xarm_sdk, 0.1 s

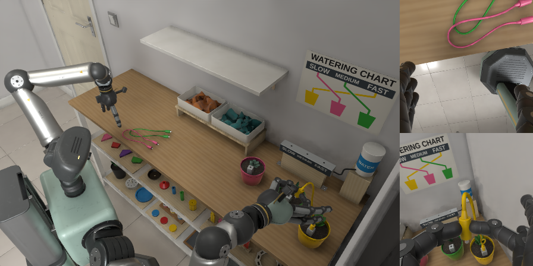R 570 -469 415, 98 5 -21, 2 -99 -15, 7, tips 0 -14 129, 23 78 145, 0 11 131, -23 78 145. L 327 453 168, 0 0 -100, 0 -100 0, 126, tips 0 76 145, 23 -74 147, 0 -74 147, -23 -74 147. Base. Camera 86 -764 1107, 38 63 -68, 85 -53 -3
right.set_servo_cartesian([570.3, -469.2, 415.4, -144.4, -75.0, -33.4])
right.set_gripper_position(49)
right.move_thumb(0.0, -14.4, 128.8)
right.move_index(23.0, 77.6, 145.4)
right.move_middle(0.0, 10.7, 130.5)
right.move_ring(-23.0, 77.5, 144.9)
left.set_servo_cartesian([327.0, 453.0, 168.2, 180.0, 0.1, 0.0])
left.set_gripper_position(850)
left.move_thumb(0.0, 75.7, 144.9)
left.move_index(23.0, -74.1, 146.5)
left.move_middle(0.0, -74.1, 146.5)
left.move_ring(-23.0, -74.1, 146.5)
base.move(0.0, 0.0, 0.0)

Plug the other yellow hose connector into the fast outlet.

right.set_servo_cartesian([582.5, -465.6, 425.4, -139.1, -78.1, -39.8])
right.set_gripper_position(0)
right.move_thumb(0.0, -4.8, 123.4)
right.move_index(23.0, 77.5, 145.5)
right.move_middle(0.0, -4.6, 121.0)
right.move_ring(-23.0, 78.4, 144.6)
left.set_servo_cartesian([327.0, 453.2, 168.1, 179.9, 0.2, 0.0])
base.move(0.0, -0.1, 0.0)
